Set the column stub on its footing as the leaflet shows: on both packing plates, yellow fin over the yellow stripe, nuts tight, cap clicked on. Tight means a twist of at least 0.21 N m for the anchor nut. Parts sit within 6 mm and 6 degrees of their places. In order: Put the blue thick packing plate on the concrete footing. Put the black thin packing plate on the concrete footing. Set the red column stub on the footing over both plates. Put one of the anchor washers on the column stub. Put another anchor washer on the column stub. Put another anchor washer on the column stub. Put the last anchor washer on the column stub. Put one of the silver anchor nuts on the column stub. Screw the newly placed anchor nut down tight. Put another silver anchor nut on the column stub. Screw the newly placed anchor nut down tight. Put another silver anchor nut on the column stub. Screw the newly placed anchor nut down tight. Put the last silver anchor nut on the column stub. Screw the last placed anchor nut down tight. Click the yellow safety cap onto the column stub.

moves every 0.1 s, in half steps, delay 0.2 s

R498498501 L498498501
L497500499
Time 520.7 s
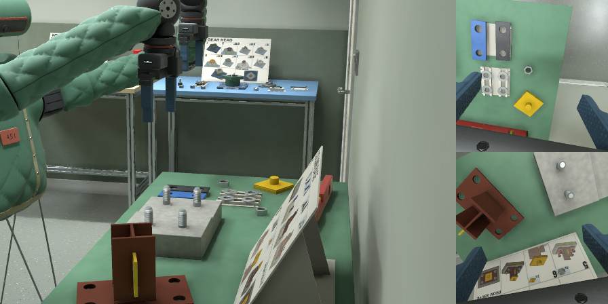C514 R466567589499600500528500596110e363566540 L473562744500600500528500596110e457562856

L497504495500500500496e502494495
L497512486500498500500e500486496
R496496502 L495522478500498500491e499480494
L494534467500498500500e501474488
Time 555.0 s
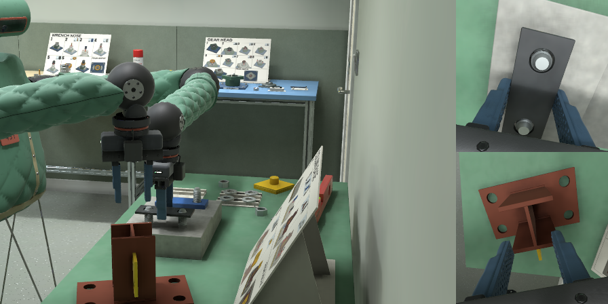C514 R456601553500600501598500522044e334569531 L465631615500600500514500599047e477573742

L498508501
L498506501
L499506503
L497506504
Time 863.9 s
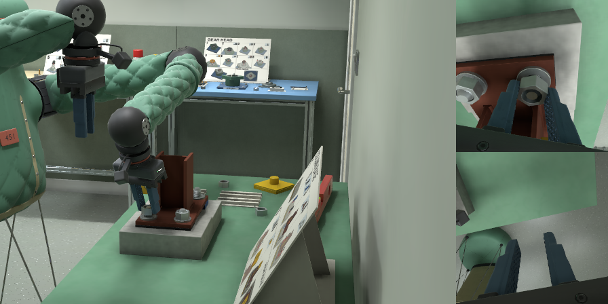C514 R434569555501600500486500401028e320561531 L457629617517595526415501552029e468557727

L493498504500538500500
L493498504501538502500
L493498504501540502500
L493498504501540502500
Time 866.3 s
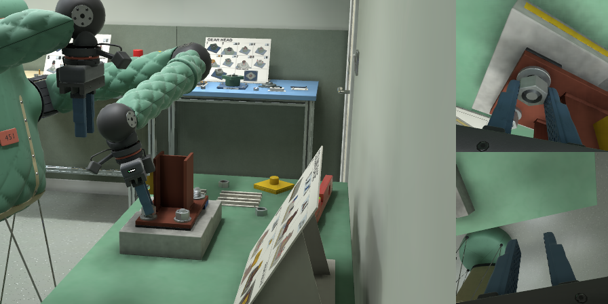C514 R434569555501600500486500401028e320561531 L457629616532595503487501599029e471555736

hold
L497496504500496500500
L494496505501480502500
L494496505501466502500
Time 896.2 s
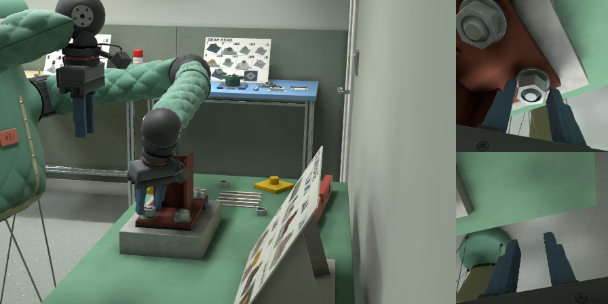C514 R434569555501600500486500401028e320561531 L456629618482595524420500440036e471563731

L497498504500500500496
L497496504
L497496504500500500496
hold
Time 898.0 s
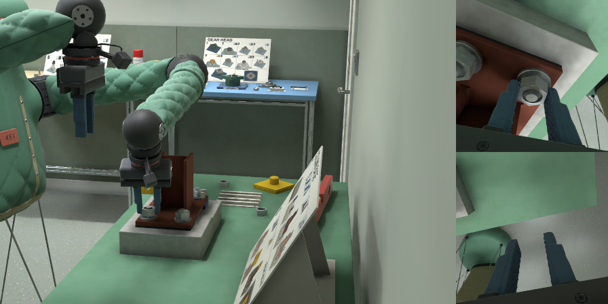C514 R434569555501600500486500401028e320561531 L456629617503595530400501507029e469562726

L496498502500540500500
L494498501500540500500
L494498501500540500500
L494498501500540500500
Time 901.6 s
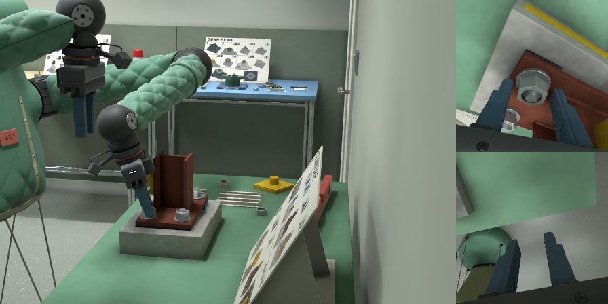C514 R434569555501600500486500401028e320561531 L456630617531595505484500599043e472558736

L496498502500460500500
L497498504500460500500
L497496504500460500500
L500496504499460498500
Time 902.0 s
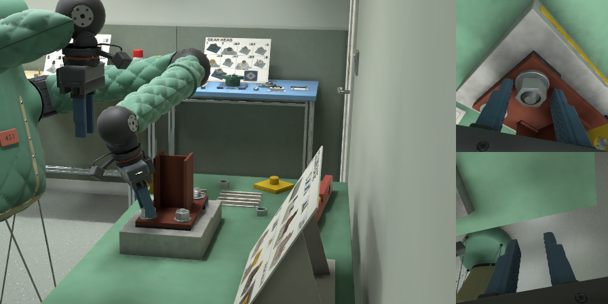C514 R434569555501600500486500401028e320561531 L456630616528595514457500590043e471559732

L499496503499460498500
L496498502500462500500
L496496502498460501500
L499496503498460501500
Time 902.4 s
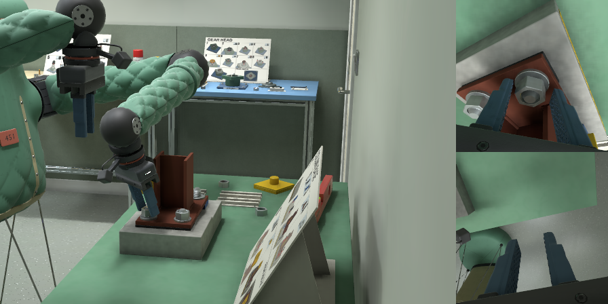C514 R434569555501600500486500401028e320561531 L456630617523595521432501574043e470559729

L500496504500462500500
L500498504500460500500
L497496504500460500500
L497496504500460500500
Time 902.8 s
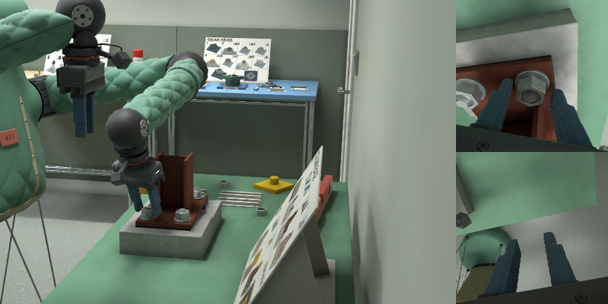C514 R434569555501600500486500401028e320561531 L456629617516595526414500550043e469560727

L496498502500460500500
L499498503500462500500
L499498503500460500500
L496496502500460500500
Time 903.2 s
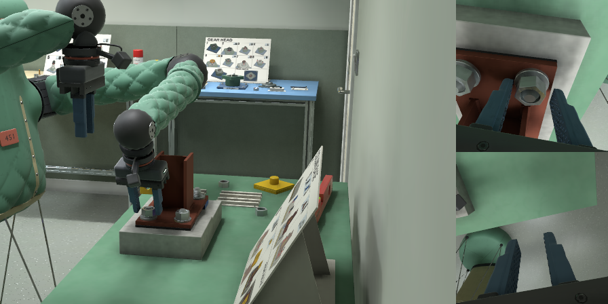C514 R434569555501600500486500401028e320561531 L456630617507595530403500522043e469562726

L496496502500460500500
L499496503499460498500
L499498503498462501500
L499496503498462501500
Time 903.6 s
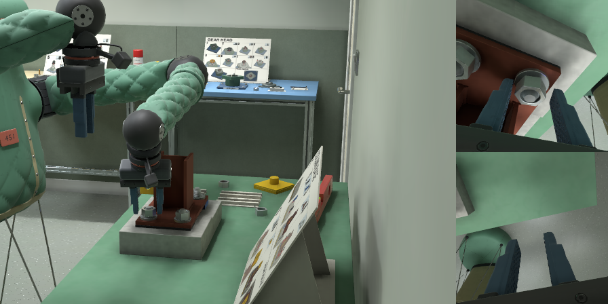C514 R434569555501600500486500401028e320561531 L456629617498595531400500492043e469563726

L499496503500460500500
L497496504500460500500e499506494
L497496504500460500500
L497496504500460500500
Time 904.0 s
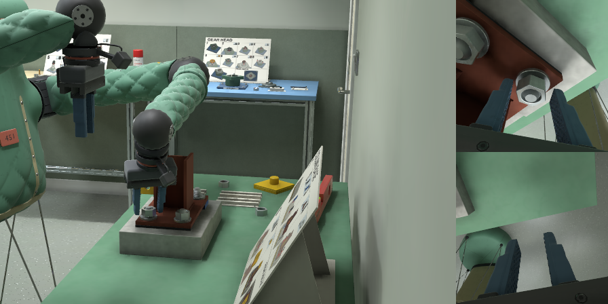C514 R434569555501600500486500401028e320561531 L456630617488595528408500460043e470564728

L498496501498464501500
L498496501498478501500
hold
hold
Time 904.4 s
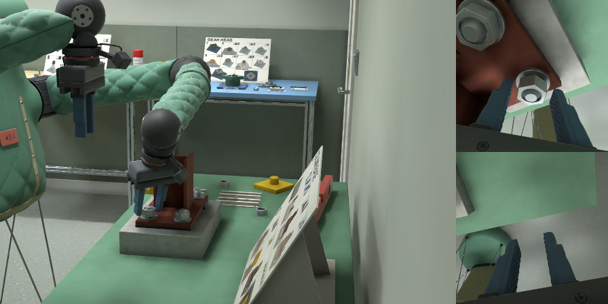C514 R434569555501600500486500401028e320561531 L456629618482595524420500440043e471564730

L497498504500500500496
L497500504
hold
L499498503499500498496
L499496503
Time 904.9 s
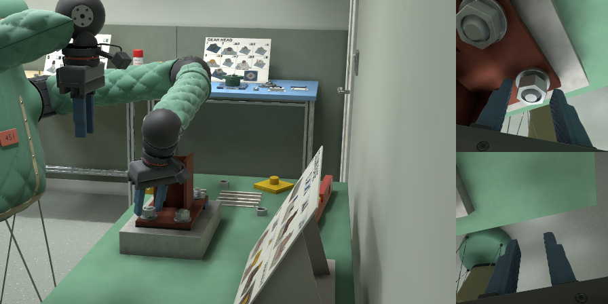C514 R434569555501600500486500401028e320561531 L456630618481595524421500439039e471564731

L499496503500500500496
hold
L499496503500500500496
hold
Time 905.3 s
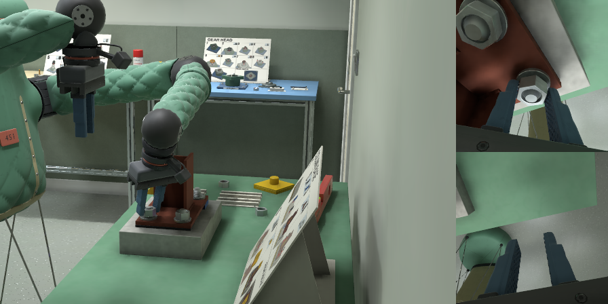C514 R434569555501600500486500401028e320561531 L456630618482595524421500439031e471564731

L496496502500500500496
hold
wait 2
L497496504500518500500
L499496503500534500500
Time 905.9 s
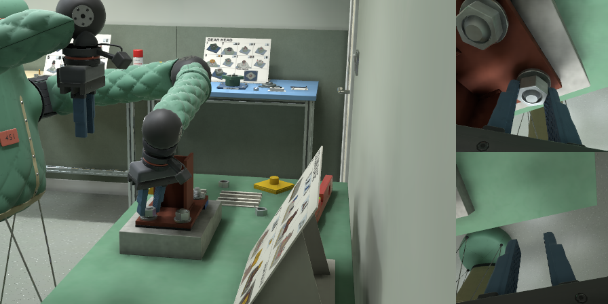C514 R434569555501600500486500401028e320561531 L456630618482595524421500439029e471564731

L498496501500540500500
L498496501500540500500
L498496501500540500500
L498496501500540500500
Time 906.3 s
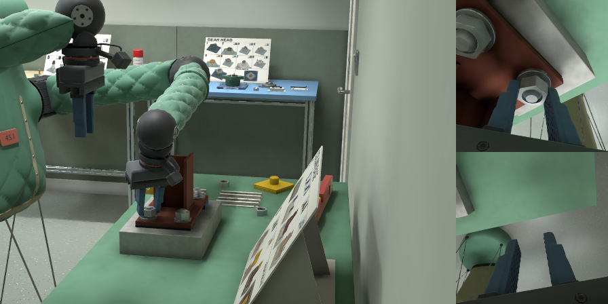C514 R434569555501600500486500401028e320561531 L456630618489595528407500462029e470564728

L496496502500540500500
L496496502500540500500
L496496502500540500500
L496496502500542500500
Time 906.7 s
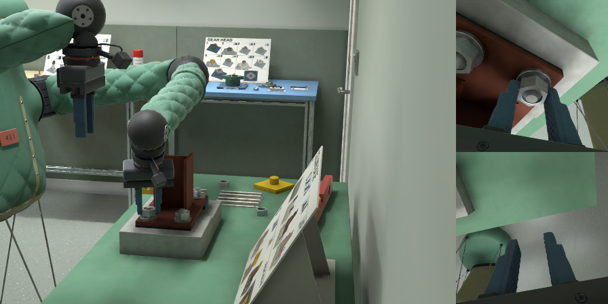C514 R434569555501600500486500401028e320561531 L456630618496595530401500487029e470563727

L496496502500540500500
L496496502500540500500
L496496500500540500500
L494496501500540500500
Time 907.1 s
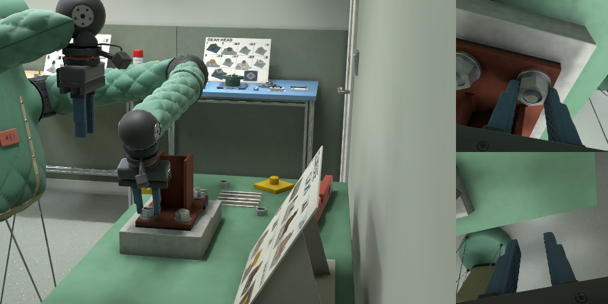C514 R434569555501600500486500401028e320561531 L456630617506595530401500517029e469562726

L494496501500542500500
L495496503500540500500
L495496503500540500500
L494496501500540500500
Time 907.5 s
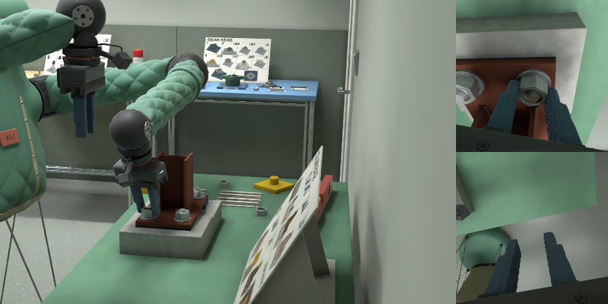C514 R434569555501600500486500401028e320561531 L457630617515595527411501546029e469561727

L494496501500540500500
L494496501501540502500
L492496502501540502500
L492496502501542502500
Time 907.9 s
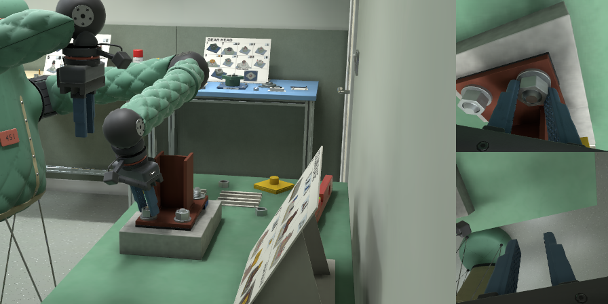C514 R434569555501600500486500401028e319561531 L457630617522595522428501570029e470560728

L492498502501542502500
L492498502501540502500
L492498502501540502500
L490498503501540502500e503504505
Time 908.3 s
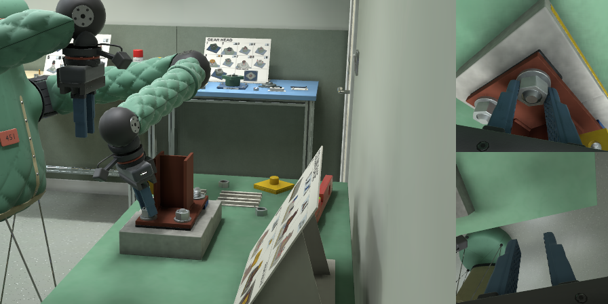C514 R434569555501600500486500401028e319561531 L457630617528595514452501588029e471560731

L490496503501540502500
L491496505501538502500
L491496505501524502500
hold
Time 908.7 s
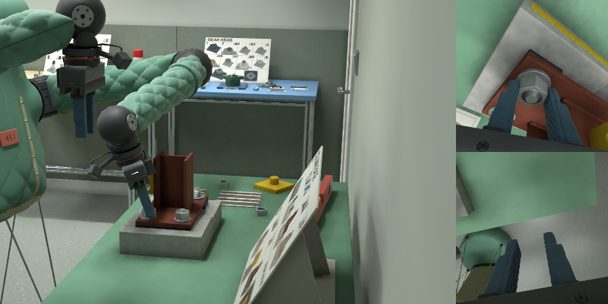C514 R434569555501600500486500401028e319561531 L457630616531595506479501598029e472559735

L491496505501502502500
hold
L497496504500500500500
hold
hold
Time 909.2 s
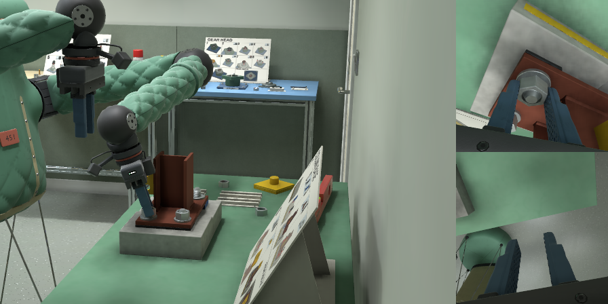C514 R434569555501600500486500401028e319561531 L457630616531595504487501599029e472559736

hold
L499498503
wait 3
L499498503500500500514
hold
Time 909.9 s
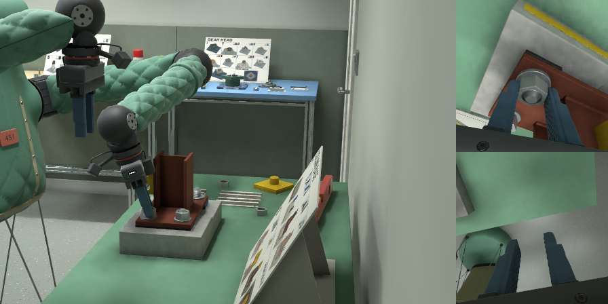C514 R434569555501600500486500401028e320561531 L457630616531595504486501599029e472559736

hold
L499496503
hold
L496496505500490500500
L494498505501474502500
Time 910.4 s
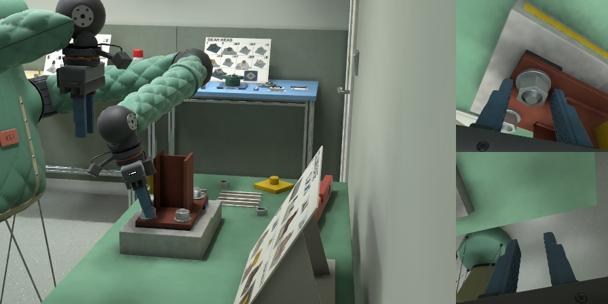C514 R434569555501600500486500401028e320561531 L457630616531595504487501599043e472559736

L493498504500464500500
L496496502500460500500
L496496502500460500500
L497496504500460500500
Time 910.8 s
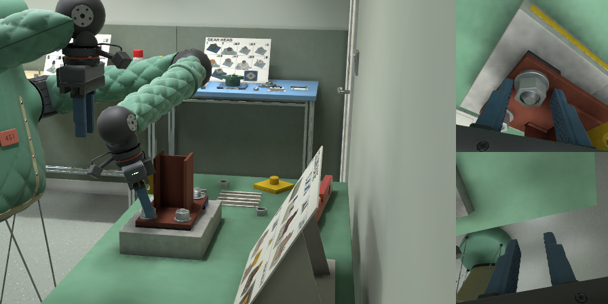C514 R434569555501600500486500401028e320561531 L456630617530595510467500594043e471559733

L498496505500460500500
L499496503498460501500
L496496502498462501500
L497496504499460498500
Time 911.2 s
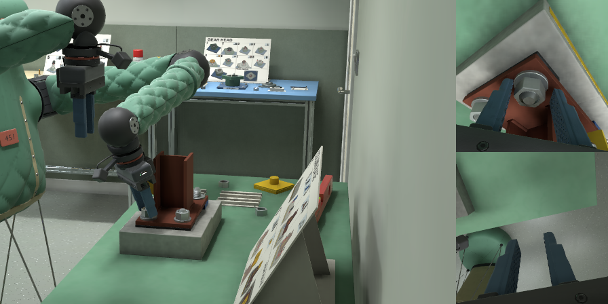C514 R434569555501600500486500401028e320561531 L456630617526595518443500582043e470560730

L497496504500460500500
L499498503500460500500
L499498503500460500500
L499498503500462500500
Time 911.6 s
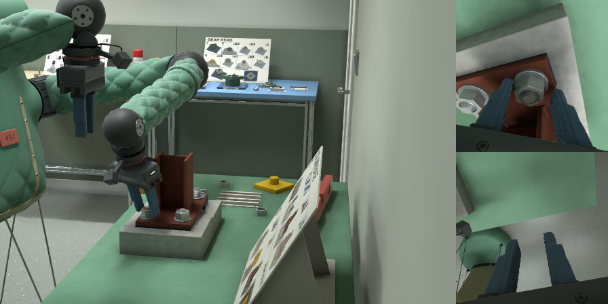C514 R434569555501600500486500401028e320561531 L456630617519595524422500562043e469561728

L499496503500460500500
L497498504500460500500
L496498502500462500500
L498496501500460500500
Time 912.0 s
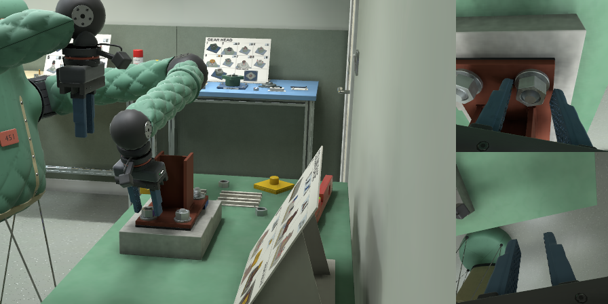C514 R434569555501600500486500401028e320561531 L456630617511595529407500536043e469562726

L498496501500460500500
L499496503499460498500
L497496504497460499500
L497496504498460501500
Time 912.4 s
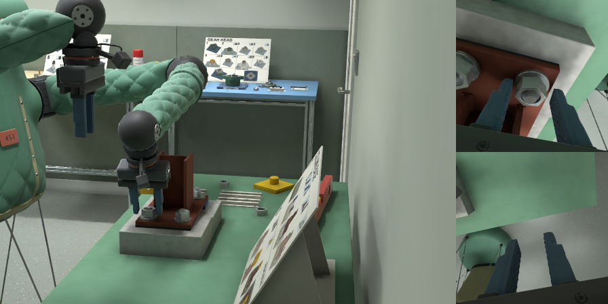C514 R434569555501600500486500401028e320561531 L456630617501595531400500504043e469563726

L497496504500462500500
L499496503500462500500
L499496503500460500500
L499498503500460500500e500510496
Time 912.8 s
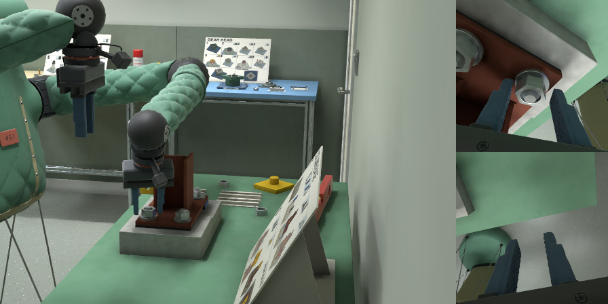C514 R434569555501600500486500401028e320561531 L456630617494595530403500478043e470564727

L497498504498460501500
L497496504498462501500
L499496503500470500500
hold
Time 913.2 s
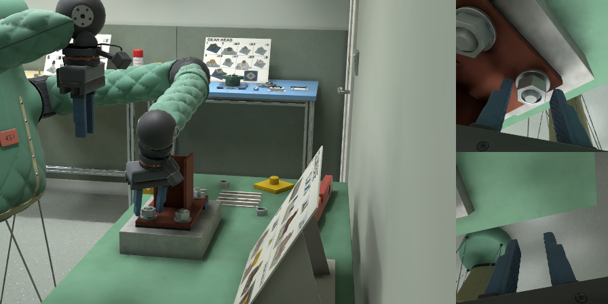C514 R434569555501600500486500401028e320561531 L456630618485595526413500450043e471564729

hold
hold
L497498504500500500496
L499496503
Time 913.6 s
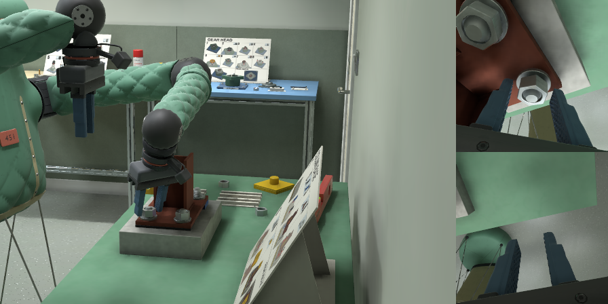C514 R434569555501600500486500401028e320561531 L456630618482595524421500439043e471565731

hold
L499496503500500500496
hold
L498498501497500499496
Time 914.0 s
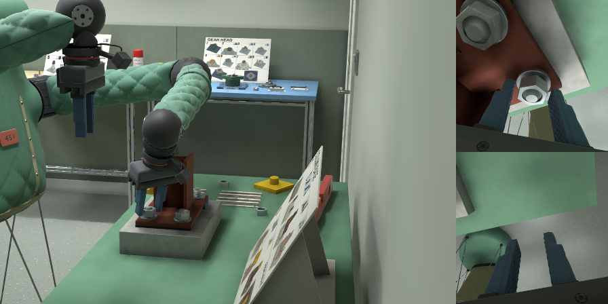C514 R434569555501600500486500401028e320561531 L456630618481595524421500439036e471565731

hold
L497496504500500500496
hold
L497496504500500500496
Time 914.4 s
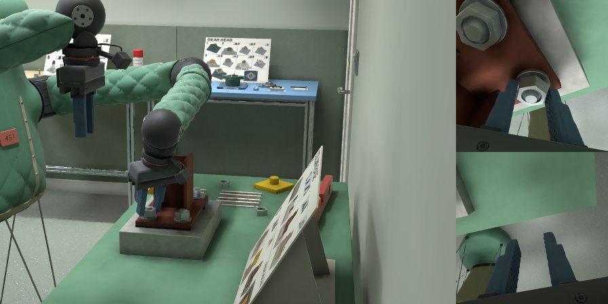C514 R434569555501600500486500401028e320561531 L456630618482595523421500439030e472565731

hold
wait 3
L497496504500516500500
L499496503500534500500
L498496501500540500500
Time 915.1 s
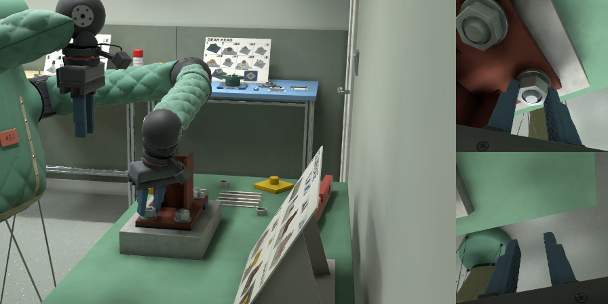C514 R434569555501600500486500401028e320561531 L456630618482595524420500440029e472565731

L496496502500540500500
L496496502500540500500
L499496503500540500500
L498496501500540500500
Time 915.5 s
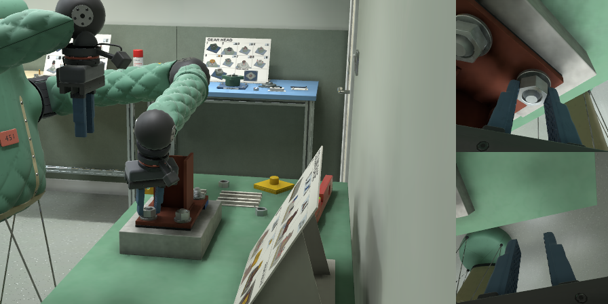C514 R434569555501600500486500401028e320561531 L456630617490595528406500465029e470565728

L496496502500540500500
L496496502500540500500
L496496502500542500500
L496496502500540500500
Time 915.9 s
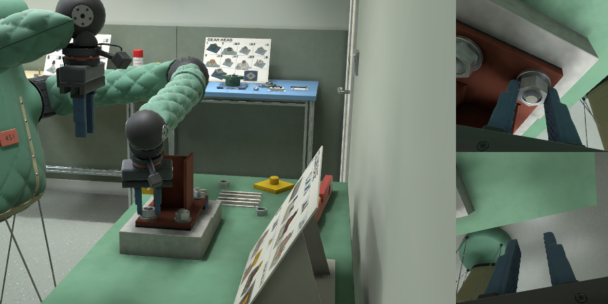C514 R434569555501600500486500401028e320561531 L456630617500595530400500498029e470564727

L496496502500540500500
L496498502500540500500
L496498502500540500500
L496498502500540500500
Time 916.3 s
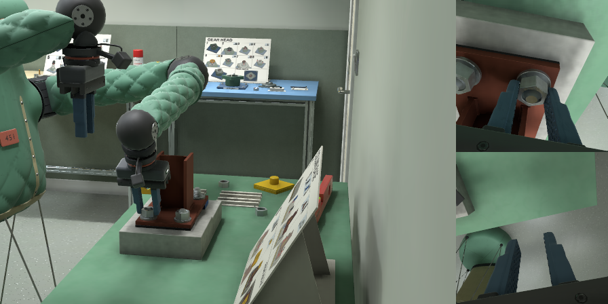C514 R434569555501600500486500401028e320561531 L456630617509595529404500528029e469563727

L496496502502540499500
L496498502502540499500e496500493
L496498502500540500500
L496498502500540500500
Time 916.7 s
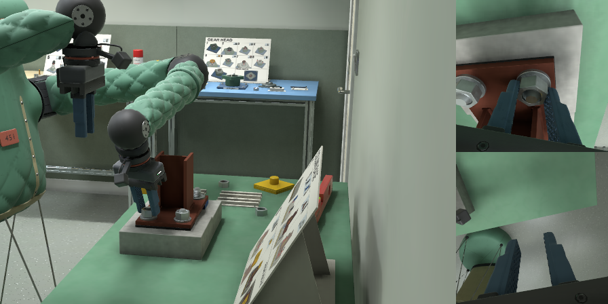C514 R434569555501600500486500401028e320561531 L457630617517595526415501552029e469562727

L496498502500540500500
L495496503501540502500
L495496503501540502500
L495496503501540502500
